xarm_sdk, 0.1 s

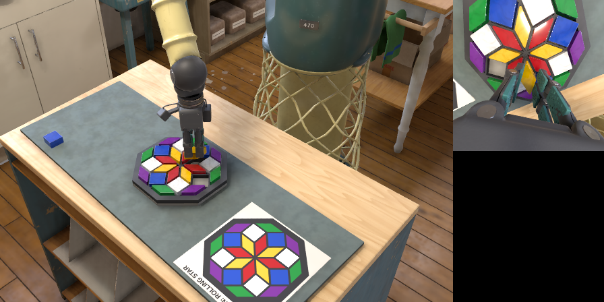R 694 -192 87, 0 1 -100, -95 -32 0, 26. Base. Camera 1649 229 987, -71 -25 -66, -32 95 -1
arm.set_servo_cartesian([694.4, -192.4, 87.0, -179.9, 0.4, -71.3])
arm.set_gripper_position(201)
base.move(0.0, 0.0, 0.0)

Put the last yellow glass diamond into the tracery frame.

arm.set_servo_cartesian([695.5, -192.4, 81.7, -180.0, 0.4, -71.4])
arm.set_gripper_position(155)
base.move(0.2, 0.0, 0.0)
